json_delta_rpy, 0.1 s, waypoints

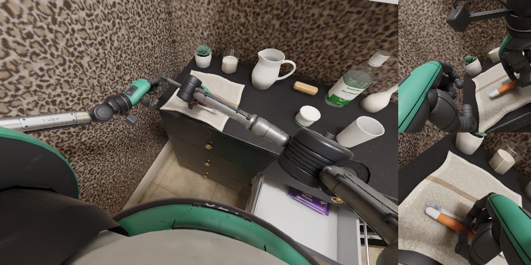R 519 152 862, 3 16 -99, 98 -21 0, 2, tips 18 33 107, 19 56 108, 7 44 67, -10 42 59, -21 40 54. L 477 275 925, 56 -32 -77, -76 17 -62, 18, tips 16 -24 106, 17 -70 107, 7 -43 74, -10 -40 66, -22 -40 59. Base. Head 14 55. Camera 95 17 1352, 50 14 -85, 24 -97 -1

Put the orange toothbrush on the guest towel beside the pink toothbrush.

{"right": {"position": {"x": 0.2, "y": -0.6, "z": -1.5}, "rotation": {"roll": 0.0, "pitch": -0.1, "yaw": 0.5}, "grip": 0.00, "thumb": {"thumb_x": 0.1, "thumb_y": 3.4, "thumb_z": -1.8}, "index": {"index_x": 0.4, "index_y": -3.8, "index_z": -1.9}, "middle": {"middle_x": 0.0, "middle_y": -0.1, "middle_z": -0.4}, "ring": {"ring_x": -0.1, "ring_y": 0.1, "ring_z": -0.1}, "little": {"little_x": 0.4, "little_y": 0.0, "little_z": 0.1}}, "left": {"position": {"x": -0.2, "y": 0.1, "z": -0.2}, "rotation": {"roll": 0.1, "pitch": 0.5, "yaw": 0.1}, "thumb": {"thumb_x": 0.9, "thumb_y": -0.8, "thumb_z": 0.0}, "index": {"index_x": -0.4, "index_y": 0.0, "index_z": 0.0}, "middle": {"middle_x": 0.0, "middle_y": 0.0, "middle_z": 0.1}, "ring": {"ring_x": 0.0, "ring_y": 0.1, "ring_z": -0.8}, "little": {"little_x": 0.1, "little_y": 0.0, "little_z": 0.1}}, "base": {"forward": 0.1, "left": 0.0, "turn_left": 0.0}, "head": {"pan": -0.1, "tilt": -0.1}}
